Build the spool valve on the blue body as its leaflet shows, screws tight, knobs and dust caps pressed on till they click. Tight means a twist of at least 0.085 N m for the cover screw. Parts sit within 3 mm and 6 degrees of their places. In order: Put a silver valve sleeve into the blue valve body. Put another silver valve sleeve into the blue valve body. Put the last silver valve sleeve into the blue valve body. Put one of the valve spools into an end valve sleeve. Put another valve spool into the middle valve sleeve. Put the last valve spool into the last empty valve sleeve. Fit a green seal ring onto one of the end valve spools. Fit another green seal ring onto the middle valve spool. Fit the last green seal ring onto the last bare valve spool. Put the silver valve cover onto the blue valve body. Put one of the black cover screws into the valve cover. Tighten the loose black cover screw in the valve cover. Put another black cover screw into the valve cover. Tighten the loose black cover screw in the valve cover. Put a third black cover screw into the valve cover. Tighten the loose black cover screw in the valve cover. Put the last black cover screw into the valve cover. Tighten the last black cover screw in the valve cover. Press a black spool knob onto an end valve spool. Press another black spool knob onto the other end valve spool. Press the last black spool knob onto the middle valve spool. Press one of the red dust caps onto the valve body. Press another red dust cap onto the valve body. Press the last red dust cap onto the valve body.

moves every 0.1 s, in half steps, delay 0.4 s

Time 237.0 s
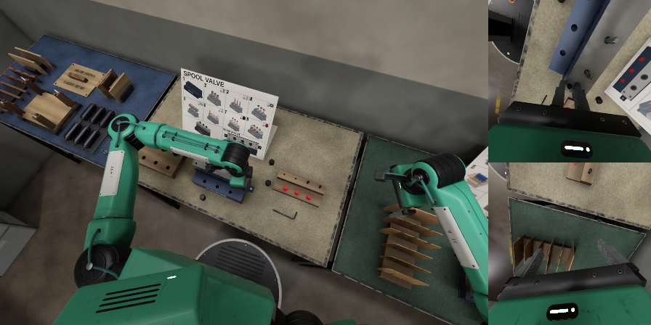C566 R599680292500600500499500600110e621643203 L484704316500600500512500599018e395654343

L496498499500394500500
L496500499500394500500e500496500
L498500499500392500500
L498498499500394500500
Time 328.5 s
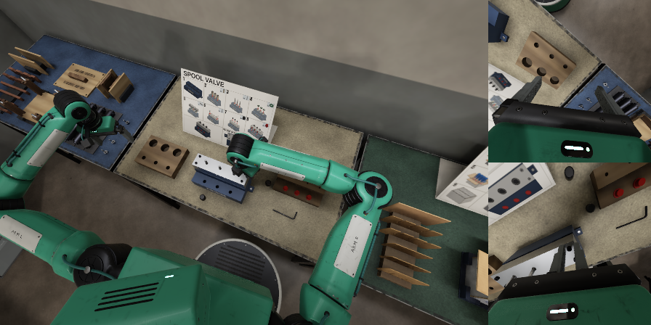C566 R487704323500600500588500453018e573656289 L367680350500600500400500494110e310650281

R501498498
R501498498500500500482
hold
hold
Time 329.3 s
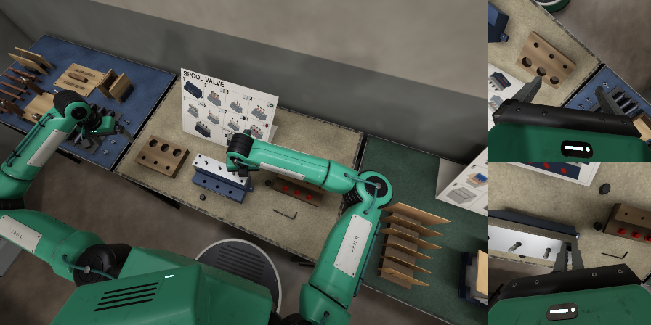C566 R487704323500600500600500500009e573656289 L367680350500600500400500494110e310650281

R503500499500590500500
R503500497500606500500
R503500497501608498500
R503500497501610498500
R503500497500610500500
R503500497500608500500
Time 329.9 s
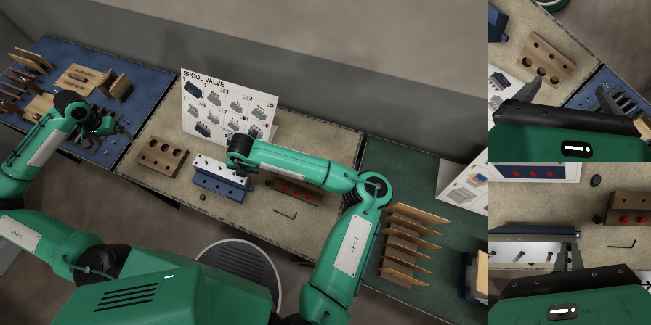C566 R487704323500600500591500460009e573656289 L367680350500600500400500494110e310650281

R503500499500608500500
R503500499500608500500
R503498497500608500500
R503498497501608498500
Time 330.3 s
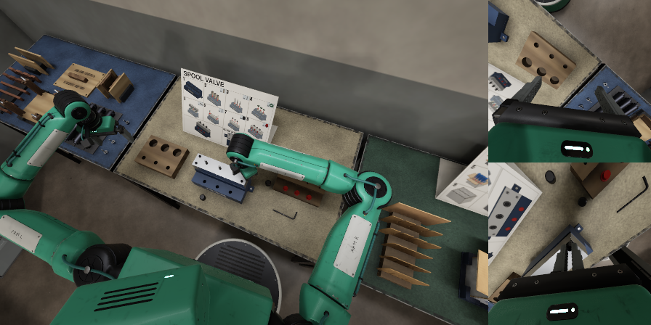C566 R487704323500600500535500406009e573657289 L367680350500600500400500494110e310650281

R503498497501608498500e497498501
R503498499500608500500
R503498499500608500500
R503498499500608500500
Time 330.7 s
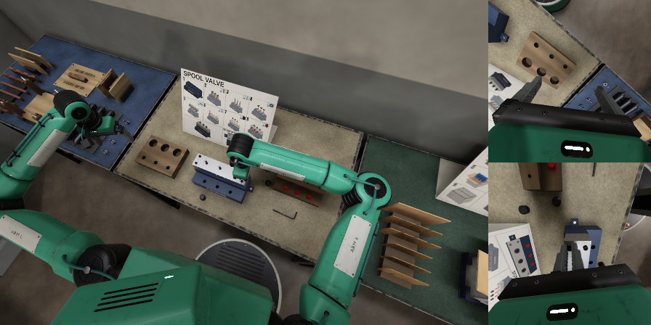C566 R487704323500600500457500410009e573658289 L367680350500600500400500494110e310650281

R503498499501610498500
R503498497501610498500
R501500496500608500500
R501498496500606500500
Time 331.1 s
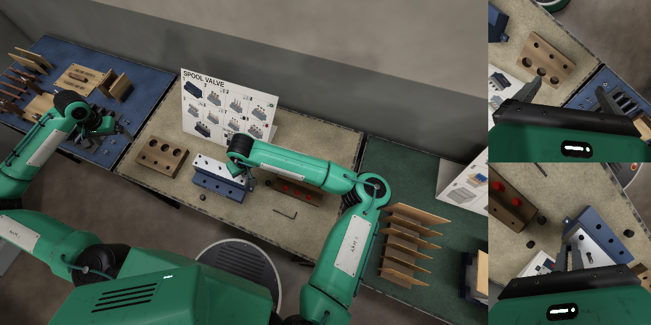C566 R487704323500600500406500467009e573658289 L367680350500600500400500494110e310649281

R501498496500606500500e499496502
R501498496500608500500
R503498497500608500500
R503498497500608500500
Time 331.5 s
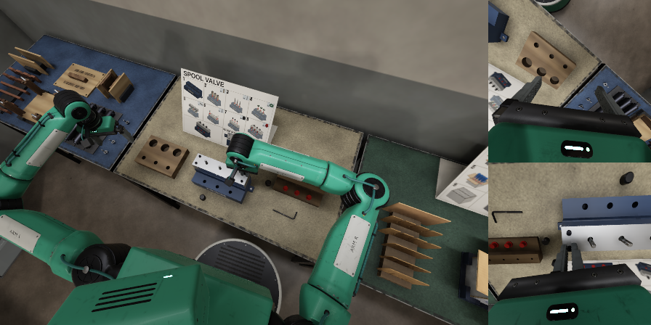C566 R487704323500600500411500545009e573660289 L367680350500600500400500494110e310649281

R503498499500602500515
R503498499500564500509
R501498496500524500500
hold
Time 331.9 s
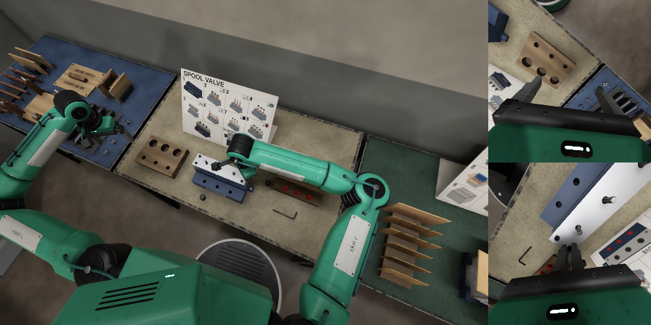C566 R487704323499600500470500595009e573659289 L367680350500600500400500494110e310650281

R501500498500492500500
R501498498500454500500
R501498496500416500500
R501498496500396500500
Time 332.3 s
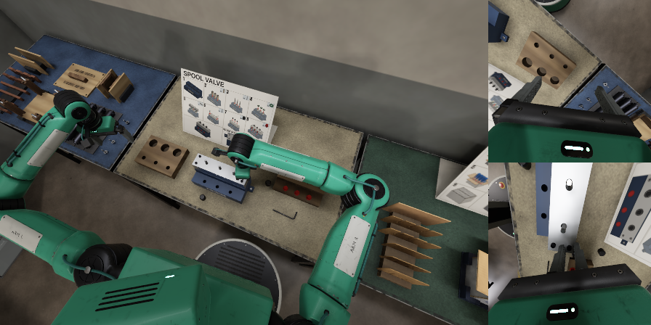C566 R487704323500600500509500600018e573660289 L367680350500600500400500494110e310650281

R501498498500392500500
R501498498500392500500
R501498498502392501500
R501498498502392501500
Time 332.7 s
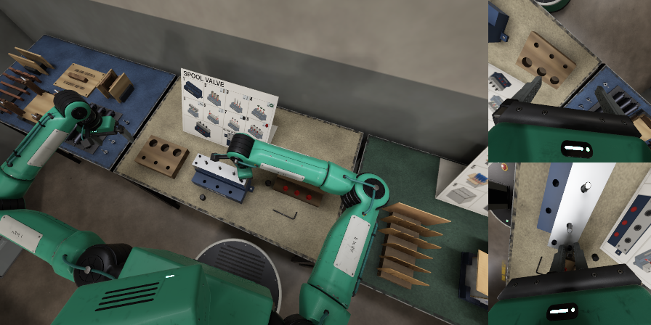C566 R487704323500600500468500595018e573659289 L367680350500600500400500494110e310650281

R501498496500394500500
R501498496500392500500
R501498498500392500500
R501498498502392501500
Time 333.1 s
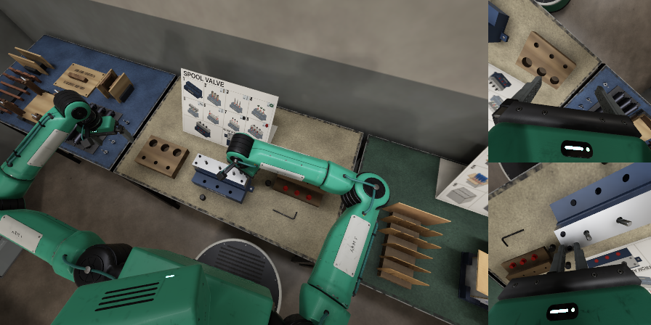C566 R487704323500600500410500543018e573658289 L367680350500600500400500494110e310650281

R501498498502392501500
R503498497500394500500
R503498497500394500500
R501498498500392500500
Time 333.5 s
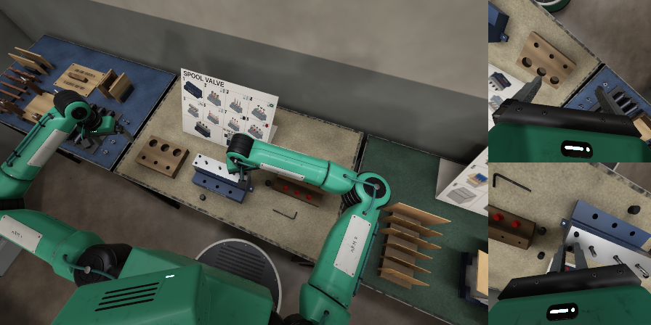C566 R487704323500600500406500465018e573658289 L367680350500600500400500494110e310650281

R501498498500392500500
R501498498500392500500
R501498496500392500500
R501498496500392500500
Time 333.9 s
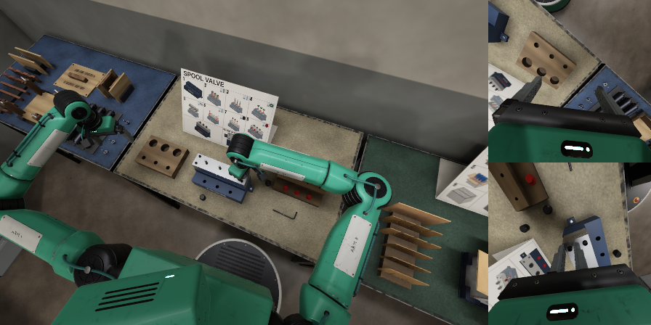C566 R487704323500600500459500409018e573657289 L367680350500600500400500494110e310650281

R501500496500394500500
R501500498500394500500
R501498498500392500500
R501498498500392500500
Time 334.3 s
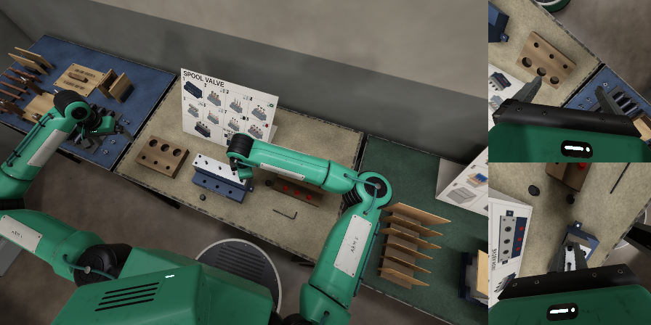C566 R487704323500600500537500407018e573656289 L367680350500600500400500494110e310650281

R501498498500400500500
R501498498500436500500
hold
hold
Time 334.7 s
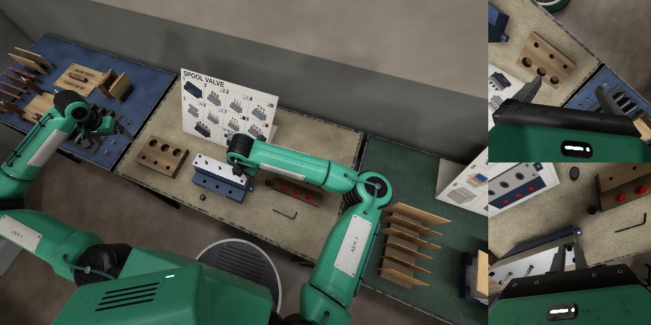C566 R487704323500600500592500461018e573656289 L367680350500600500400500494110e310650281

R501498496500500500482
hold
hold
hold
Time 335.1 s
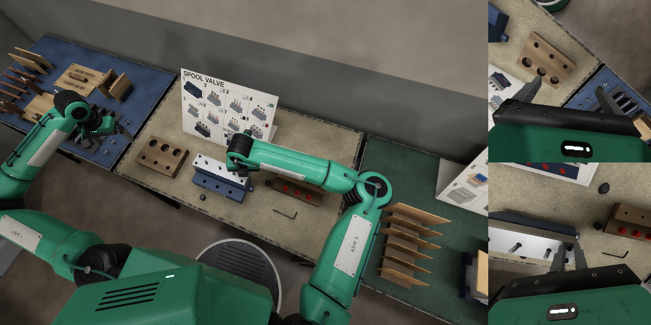C566 R487704323500600500600500498018e573656289 L367680350500600500400500494110e310650281

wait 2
R503498499500544500500
R503500499500590500500
R503500499500608500500
R503500499500608500500
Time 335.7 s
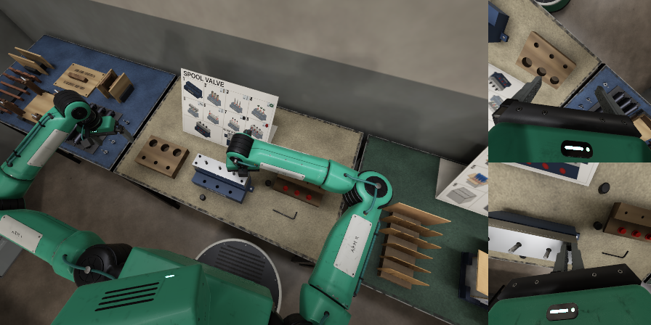C566 R487704323500600500600500498009e573656289 L367680350500600500400500494110e310650281

R503500499500606500500
R503500499501606498500
R503500499501608498500
R503498499500608500500
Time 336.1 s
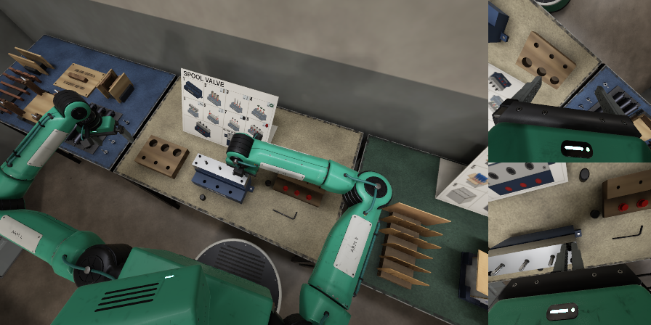C566 R487704323500600500580500440009e573656289 L367680350500600500400500494110e310650281

R503498499502608501500
R503498499503608499500
R503498499501608498500
R503498499500608500500e497498501
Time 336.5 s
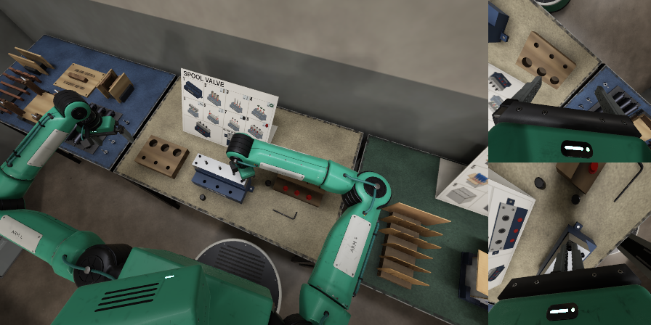C566 R487704323500600500514500401009e573657289 L367680350500600500400500494110e310650281

R503498499500608500500
R503498499502608501500
R503498499500608500500
R503498499500606500500
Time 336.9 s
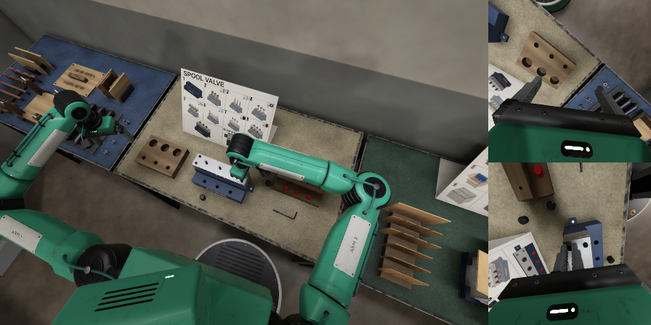C566 R487704323500600500439500421009e573657289 L367680350500600500400500494110e310650281

R503498497501606498500
R503498497501608498500
R501498496501608498500
R501498496500608500500
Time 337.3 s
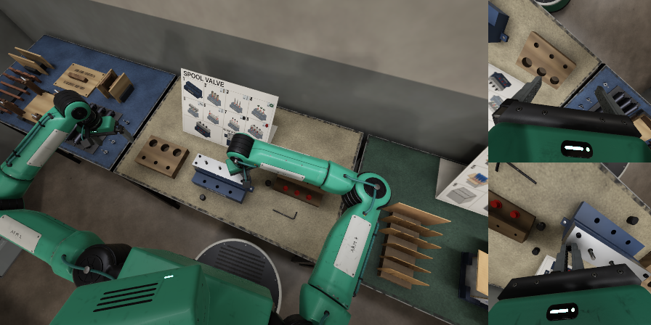C566 R487704323500600499401499488009e573658289 L367680350500600500400500494110e310649281

R503498497500608500500
R503498497500606500500
R503498497500606500500
R503498497500600500514
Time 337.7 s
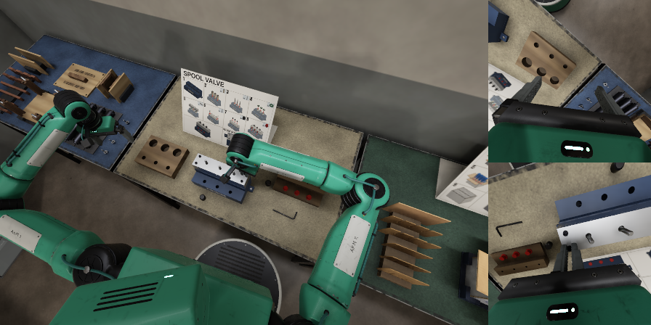C566 R487704323500600500422500562009e573659289 L367680350500600500400500494110e310649281

R501498496500564500509
R501498498500524500500
hold
R501498498500492500500
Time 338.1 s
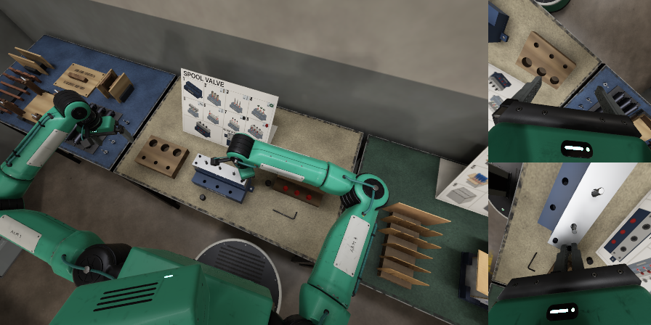C566 R487704323499600500489500599009e573661288 L367680350500600500400500494110e310649281

R501498496500456500500
R501498496500416500500
R501498498500396500500
R501498498500394500500
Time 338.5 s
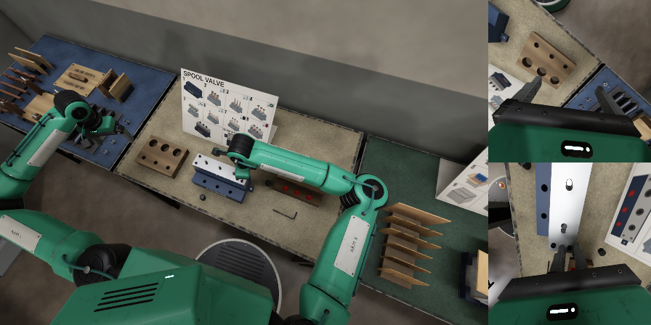C566 R487704323500600500508500600018e573661289 L367680350500600500400500494110e310649281

R501498498500394500500
R501498496500392500500
R501498496502392501500
R501498496502392501500
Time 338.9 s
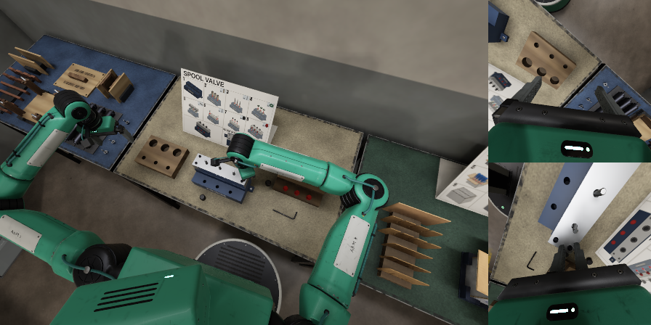C566 R487704323500600500449500586018e573660289 L367680350500600500400500494110e310649281

R501498498500394500500
R501498498500394500500
R501498498500394500500
R503498499500392500500
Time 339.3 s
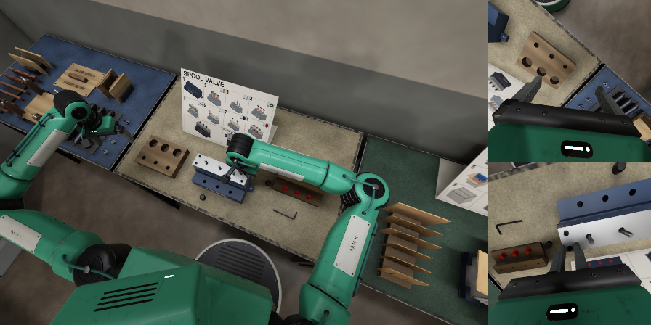C566 R487704323500600500403500525018e573659289 L367680350500600500400500494110e310649281

R501498498500392500500
R501498498500394500500
R501498496500392500500
R501498496499392502500
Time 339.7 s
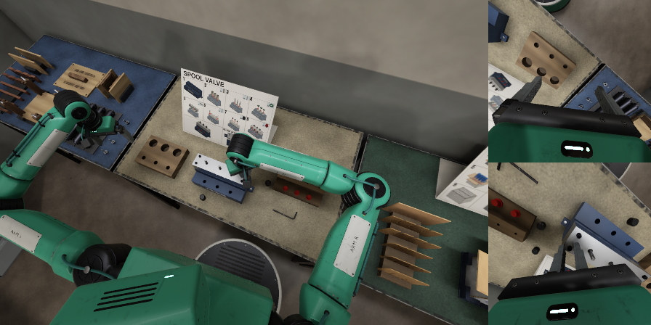C566 R487704323500600500414500449018e573658289 L367680350500600500400500494110e310649281

R501498498499394502500
R501498498500394500500
R501498496500394500500
R501498496500392500500
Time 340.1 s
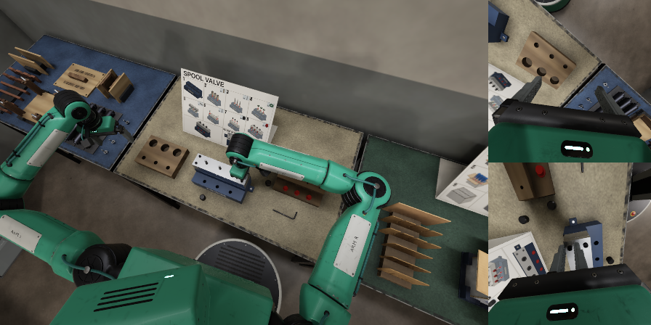C566 R487704323501600500477500403018e573657289 L367680350500600500400500494110e310649281

R503500497500392500500
R501500498500394500500
R501498498500394500500
R501498498500400500500
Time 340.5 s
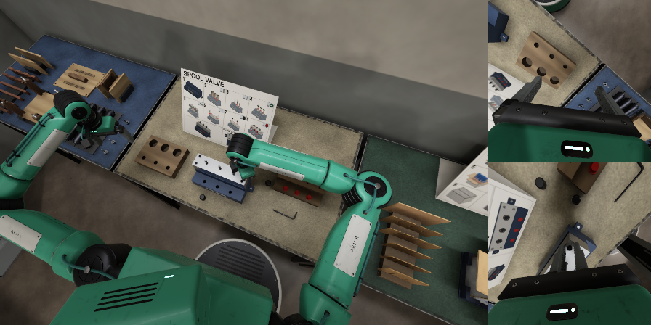C566 R487704323500600500552500415018e573656289 L367680350500600500400500494110e310649281

R501498498500438500500
R501498498500476500500
hold
R501498496500500500482
